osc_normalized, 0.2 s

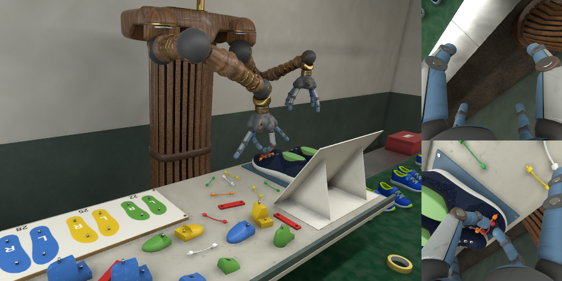R 477 50 105, 2 13 -99, -99 12 -1, 13, tips 0 -17 163, 145 0 158, 0 16 163, -146 0 158. L 267 605 220, 0 0 -100, 0 -100 0, 195, tips 0 110 179, 110 0 179, 0 -110 179, -110 0 179. Base. Camera 1336 -947 557, -74 60 -31, 62 79 4

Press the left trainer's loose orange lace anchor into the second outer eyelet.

[-0.001, -0.021, -0.034, 0.011, 0.008, 0.021, 0.86, 0.000, 0.000, 0.000, 0.000, 0.000, 0.000, 0.000, 0.000, 0.000, 0.000, 0.000, 0.000, 0.000, 0.000, 0.000, 0.000, 0.000, 0.000, -1.00, 0.000, 0.000, 0.000, 0.000, 0.000, 0.000, 0.000, 0.000, 0.000, 0.000, 0.000, 0.000, 0.000, 0.000, 0.000]
